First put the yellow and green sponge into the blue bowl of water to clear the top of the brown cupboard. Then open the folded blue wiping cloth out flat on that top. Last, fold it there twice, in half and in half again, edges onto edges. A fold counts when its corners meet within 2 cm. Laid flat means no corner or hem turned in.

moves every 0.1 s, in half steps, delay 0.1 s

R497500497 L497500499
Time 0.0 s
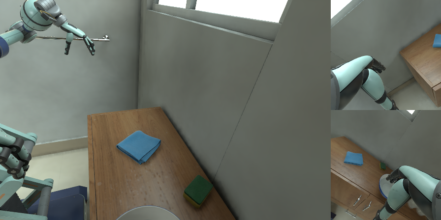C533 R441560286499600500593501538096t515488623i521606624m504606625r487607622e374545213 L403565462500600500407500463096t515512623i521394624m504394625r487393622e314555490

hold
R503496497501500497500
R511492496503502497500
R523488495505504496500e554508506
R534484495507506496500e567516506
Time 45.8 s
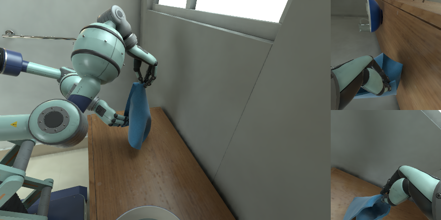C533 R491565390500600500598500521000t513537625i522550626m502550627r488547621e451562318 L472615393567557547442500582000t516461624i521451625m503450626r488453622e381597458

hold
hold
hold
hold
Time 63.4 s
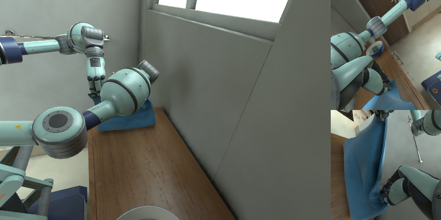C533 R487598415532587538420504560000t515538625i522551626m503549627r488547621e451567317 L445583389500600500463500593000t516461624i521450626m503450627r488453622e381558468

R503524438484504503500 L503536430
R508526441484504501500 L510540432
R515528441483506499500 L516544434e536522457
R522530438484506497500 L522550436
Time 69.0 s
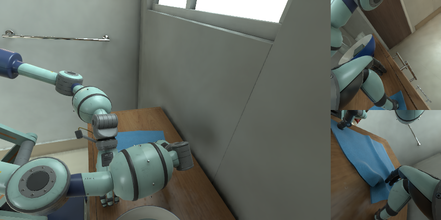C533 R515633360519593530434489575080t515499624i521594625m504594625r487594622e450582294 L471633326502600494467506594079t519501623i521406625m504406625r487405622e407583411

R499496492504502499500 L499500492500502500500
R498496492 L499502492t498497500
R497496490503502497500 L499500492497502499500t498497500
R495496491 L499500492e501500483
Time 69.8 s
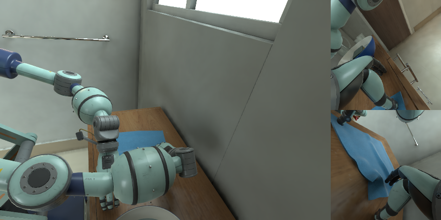C533 R519633358521592534435487575080t515499624i521594625m504594625r487594622e451581296 L472632324501600494469507595079t517500624i521406625m504406625r487405622e407582408

hold
R487496498 Lt498498500
Lt497498500
hold
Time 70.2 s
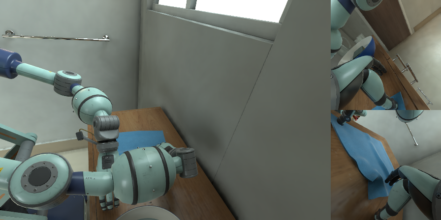C533 R519633358521592534435487575080t515499624i521594625m504594625r487594622e451581297 L472632323501600494469507595079t517500624i521406625m504406625r487405622e407582408

hold
hold
Lt497499500
hold
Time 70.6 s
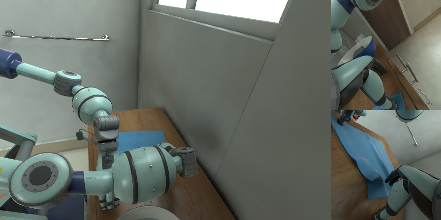C533 R519633358521592534435487575080t515499624i521594625m504594625r487594622e451581297 L472632323501600493469507595078t516499624i521406625m504406625r487405622e407582408

hold
hold
hold
R487488498501506497500 Lt498500500
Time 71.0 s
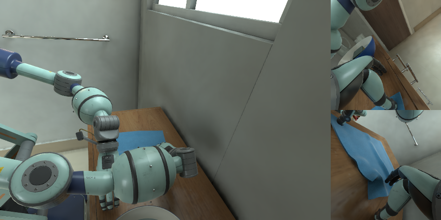C533 R519633358521592534435487575080t515499624i521594625m504594625r487594622e451581297 L472632323501600493469507595078t515499624i521406625m504406625r487405622e407582408

R486478502503512497500
R480476504504518499500e496504468
R473480509502522499500
R470486512502526499500
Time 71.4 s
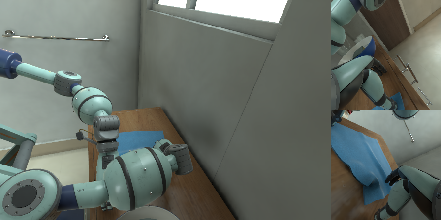C533 R517629359526591533443487581080t515499624i521594625m504594625r487594622e450583288 L472632323501600493469507595079t515500624i521406625m504406625r487405622e407582408

R469494514502526499500
R470502512502522499500 Lt499500500
R477510507502514499500
R487516504502508499500
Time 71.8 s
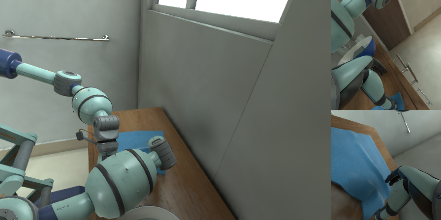C533 R511629361531591529458486590080t515499624i521594625m504594625r487594622e447584275 L472632323502600493469507595079t515500624i521406625m504406625r487405622e407582408

R492522502 Lt499501500
R496520499
R497510499
R501502497
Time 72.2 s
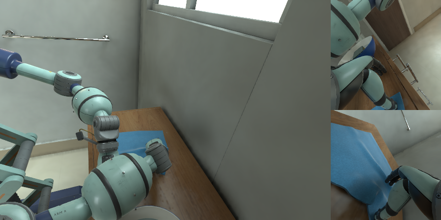C533 R511633362532590528459486590080t515499624i521594625m504594625r487594622e445587274 L472632323501600493469507595079t515500624i521406625m504406625r487405622e407582408

R510500493
R522498489
R527498487
R530498488
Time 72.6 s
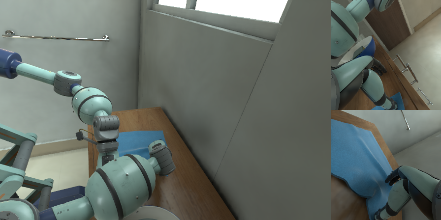C533 R514633361532590529459486590080t515499624i521594625m504594625r487594622e446587275 L472632323502600493469507595079t515500624i521406625m504406625r487405622e407582408

R527498487
R525498488 Lt499502500
R525498488500500500500
R522498489
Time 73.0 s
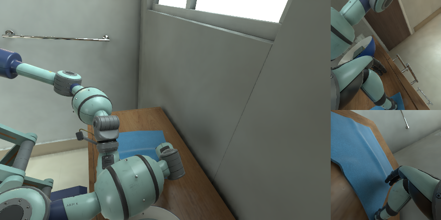C533 R521633358532590529459486590080t515499624i521594625m504594625r487594622e448586281 L472632323502600493469507595079t515500625i521406625m504406625r487405622e407582408

R510498493
hold
hold
hold
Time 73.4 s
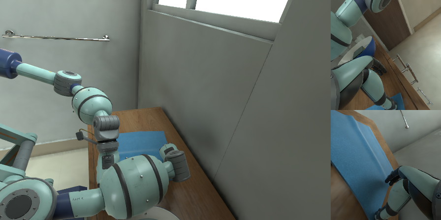C533 R524633357532590529459486590080t515500624i521594625m504594625r487594622e449585285 L472632323502600493469507595079t515500625i521406625m504406625r487405622e407582408

hold
Rt500499500
hold
R495492497498502501500 L496496501
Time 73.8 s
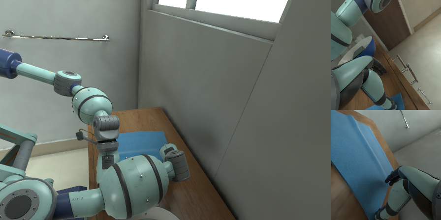C533 R524633357532590529459486590080t515500624i521594625m504594625r487594622e449585284 L472632323502600493469507595079t515501625i521406625m504406625r487405622e407582408

R493470498495506504500 L496474501
R491446499491512505500 L497448505e505474503
R484422495489518506500e509454495 L493424517499496498500e511448522
R476418491487522506500 L490420533502490499500t501499500e505442541
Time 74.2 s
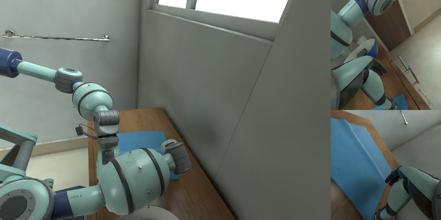C533 R523626357531592522465489593080t515499624i521594625m504594625r487594622e449582282 L472626324502600493469507595081t514502624i521406625m504406625r487405622e408579409

R475436487490528509500 L484438554503478501500e500450559
R475462487495532510500 L480460569503468503500
R474476483497534511500 L481470584503464503500e481484584
R469474483497534511500 L480470588503464503500e479486578
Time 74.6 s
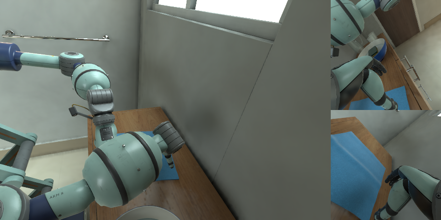C533 R519615354528595510486494599080t515499624i521594625m504594625r487595622e448574273 L469614336502600495453505588079t515501625i521406625m504406625r487405622e408566423

R464474480499536511500 L477470591505462503500
R464476480499534511500 L478472589505462503500
R466474479497534511500 L483474585503464503500
R467478481497534511500 L488482580503464503500
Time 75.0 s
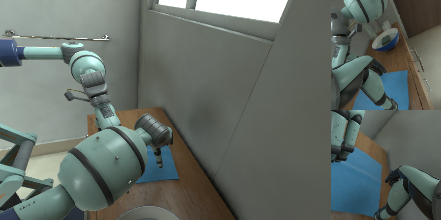C533 R512610349522597502512495599080t515499624i521594625m504594625r487595622e445570264 L466608356501600498431502572079t515501625i521406625m504406625r487405622e402560441

R467480481497534511500 L493486570503462501500
R466484479497534511500 L494488561503462501500e482488529
R466486479499534509500 L496490552503464501500e487488519
R466488479502536508500 L499492551502464499500e488492516
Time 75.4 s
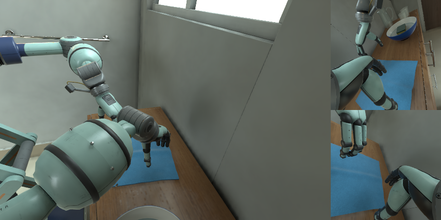C533 R505607345514599495537499593080t515499624i521594625m504594625r487595622e443566258 L465605371500600500414500550079t515501625i521406625m504406625r487405622e396556451

R467490481504536507500 L501496548500464500500e488498516
R469490481506536504500 L505494547500462500500
R467494481506536504500 L506498544500462500500
R467496481504536505500 L505498542502464499500
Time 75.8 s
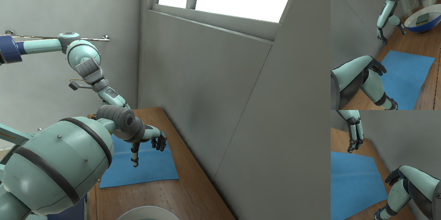C533 R498605341509599495560498580080t515499624i521594625m504594625r487595622e439564252 L466604381500600499403500525079t515501625i521406625m504406625r487405622e393553455

R467498481504536505500 L503498543502464499500
R467498483506534504500 L505498542500464500500
R467498483506534504500 L505500542500464500500
R467498483504534505500e504494505 L504500539502468499500
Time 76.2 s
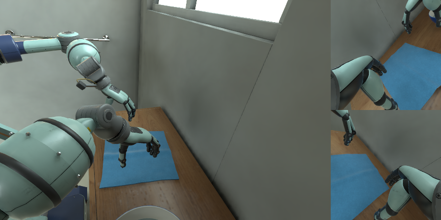C533 R492605338505600497578498562080t515499624i521594625m504594625r487595622e436564247 L467605390500600499400500499079t515501625i521406625m504406625r487405622e391553457

R469498483504534505500e504496505 L503498528502476499500
R472498484504530505500 L502498518500484500500
R477500488503522503500 L499498509500492500500
R485498492503514501500
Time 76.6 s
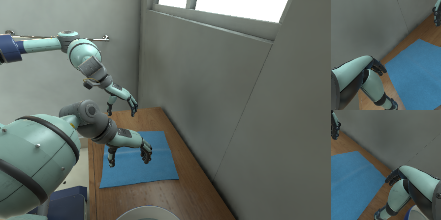C533 R486605334501600499591500542080t515499624i521594625m504594625r487595622e435563245 L469605396500600500402500482079t515501625i521406625m504406625r487405622e391552458

R490498495501508502500
hold
L497498497
hold
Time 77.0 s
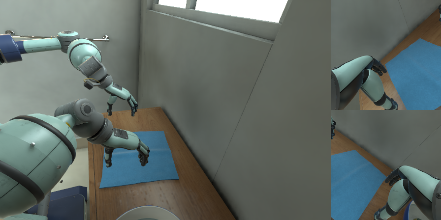C533 R484605334500600500593500538080t515499624i521594625m504594625r487595622e434563244 L468605396500600500402500482079t515501625i521406625m504406625r487405622e391552458

hold
hold
hold
hold
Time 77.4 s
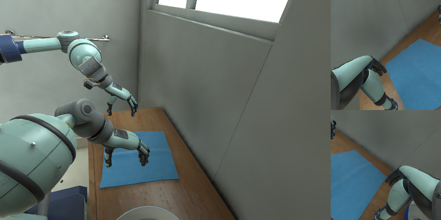C533 R484605334500600500593500538080t515499624i521594625m504594625r487595622e434563244 L468605396500600500402500482079t515501625i521406625m504406625r487405622e391552458

R504514507500504500500 L510514497
R514532517500508500500 L524532496500498500500e520522477
R525554526500512500500 L539552496500496500500e526532469
R533564531500514500500 L549562495500494500500
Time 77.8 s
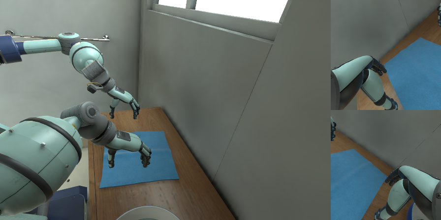C533 R487609336500600500594500534080t515499624i521594625m504594625r487595622e436565246 L472609396500600500402500481079t515501625i521406625m504406625r487405622e392554456

R533568531500516500500 L549566495500494500500
R528566529499516498500 L545564496502494499500
R517562520501510497500e520530544 L530560497
R507554510e512524530 L513554496
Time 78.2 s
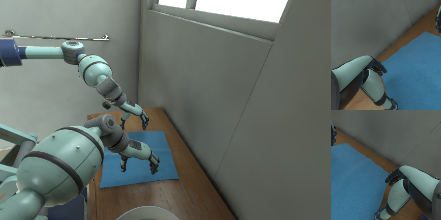C533 R494624343500600499597501524080t515499624i521594625m504594625r487595622e441571256 L483623395499600500403499477079t515501625i521406625m504406625r487405622e398562449

R503540501e510516524 L503542497
R498530501e509516520 L497532499499500498500
R497522499e505518515 L496522501
R497516499500500500500 L496516499
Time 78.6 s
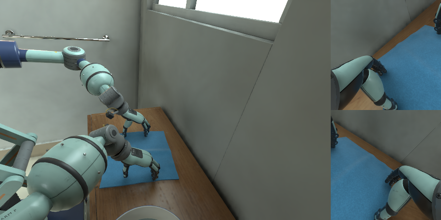C533 R495633343500600500597500523080t515499624i521594625m504594625r487595622e442574258 L484632395500600500403500477079t515501625i521406625m504406625r487405622e399567446

R497508499 L496510499
hold
Lm500499501
hold
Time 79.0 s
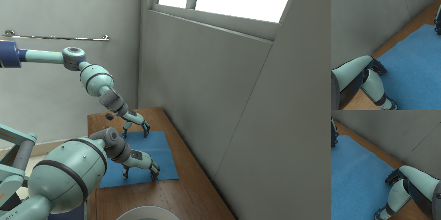C533 R494634343500600500597500523080t515499624i521594625m504594625r487595622e442575258 L484633395500600500403501477080t515501624i521406625m504406625r487405622e399568446

hold
hold
hold
hold
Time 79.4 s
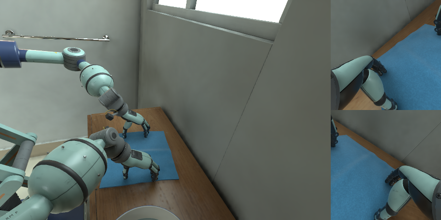C533 R494634343500600500597500523080t515499624i521594625m504594625r487595622e442576258 L484633395501600500403501477080t515501624i521406625m504406625r487405622e399568446

hold
hold
hold
R497502499t500503500i500497500m500497500r500498500 L497504499t500497500i500503500m500503500r500503500
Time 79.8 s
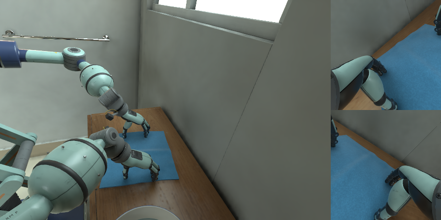C533 R494634343500600500597500523080t515499624i521594625m504594625r487595622e442575258 L484633395501600500403501477080t515501624i521406625m504406625r487405622e399568446

R497504499t500505500i500495500m500495500r500496500 Lt500495500i500505500m500505500r500505500
Lr500505500
Rt500505500i500495500m500495500r500496500 Lt500495500i500505500m500505500r500505500
Rt500505500i500495500m500495500r500496500 Lt500495500i500505500m500505500r500505500
